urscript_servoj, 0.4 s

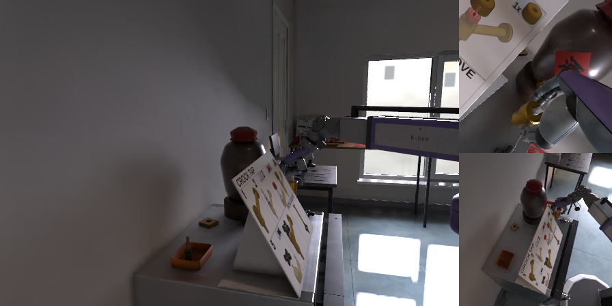R joints 55 90 92 29 -68 -56, 491 -460 1013, -1 0 -100, 100 -8 -1, 42, tips 14 18 122, 24 75 123, 6 76 123, -8 30 75, -17 31 65. Torso joints 711. Base. Camera 594 729 1324, 10 -98 -16, -99 -10 -2
servoj([0.9514, 1.5788, 0.092, 0.5083, -1.1855, -0.9771])
rq_move(140)
set_thumb([0.014, 0.018, 0.122])
set_index([0.024, 0.075, 0.123])
set_middle([0.006, 0.076, 0.123])
set_ring([-0.008, 0.030, 0.075])
set_little([-0.017, 0.031, 0.065])
set_torso([0.711])
set_base([0.000, 0.000, 0.0000])

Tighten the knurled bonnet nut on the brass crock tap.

servoj([0.9655, 1.5767, 0.196, 0.6254, -1.7569, -1.8098])
rq_move(139)
set_thumb([0.015, 0.019, 0.122])
set_index([0.023, 0.076, 0.123])
set_ring([-0.009, 0.031, 0.078])
set_little([-0.017, 0.032, 0.069])
set_base([0.000, 0.000, -0.0001])
